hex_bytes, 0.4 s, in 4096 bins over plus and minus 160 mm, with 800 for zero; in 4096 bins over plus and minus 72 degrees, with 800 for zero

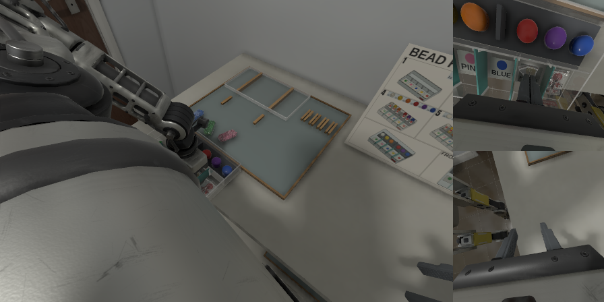R 309 398 39, -35 86 36, 71 0 71, 48. L -100 522 314, 1 100 0, 73 0 -68, 1. Base. Head 50 53. Camera 1342, 0 80 61, 100 0 0

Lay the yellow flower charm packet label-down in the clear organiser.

800800800800800800910800800800800800800D4E800800800800800
